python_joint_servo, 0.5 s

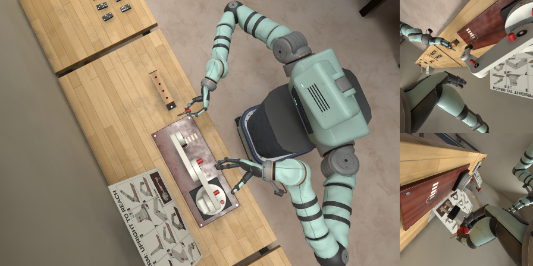R joints 36 69 -23 133 36 -28 -28, 546 -159 947, 98 9 -20, -7 99 9, 9, tips 13 29 104, 18 51 105, 3 49 104. L joints 109 79 -48 134 86 -83 -25, 518 134 1176, 99 15 0, -13 84 53, 81, tips 13 11 103, 18 -89 104, 3 -90 105. Torso joints 141. Base. Camera 591 94 2055, -5 -14 -99, -94 34 0
right.servo_j([0.626, 1.197, -0.397, 2.322, 0.620, -0.492, -0.483])
right.gripper.move(0.009)
right.move_thumb(0.013, 0.029, 0.104)
right.move_index(0.018, 0.051, 0.105)
right.move_middle(0.003, 0.049, 0.104)
left.servo_j([1.899, 1.381, -0.843, 2.333, 1.508, -1.443, -0.434])
left.gripper.move(0.081)
left.move_thumb(0.013, 0.011, 0.103)
left.move_index(0.018, -0.089, 0.104)
left.move_middle(0.003, -0.090, 0.105)
torso.move(0.141)
base.move(0.000, 0.000, 0.000)

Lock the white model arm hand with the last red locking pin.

right.servo_j([0.683, 1.045, -0.486, 2.333, 0.478, -0.521, -0.578])
right.gripper.move(0.000)
right.move_thumb(0.014, 0.037, 0.101)
right.move_index(0.018, 0.044, 0.103)
right.move_middle(0.004, 0.048, 0.104)
